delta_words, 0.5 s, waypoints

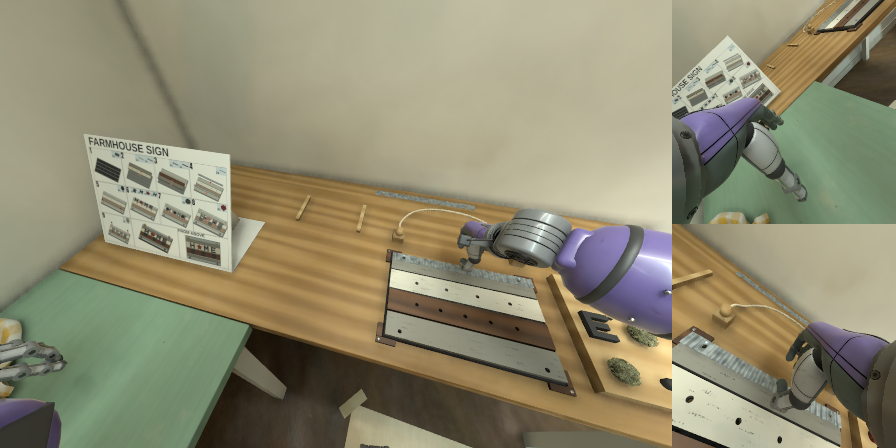R 306 452 318, 0 100 0, 27 0 96, 20, tips 17 22 106, 17 71 108, 6 43 74, -10 40 66. L -458 392 28, 0 100 0, -50 0 -86, 96, tips 15 12 123, 21 -106 124, 4 -106 125, -13 -107 122. Base. Head 0 47. Camera 500, 0 73 69, 100 0 0

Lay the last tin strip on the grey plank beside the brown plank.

R up 16 tipaway 0 close 1t500500500i501500500m500500499r500500499 B500500500 E500500
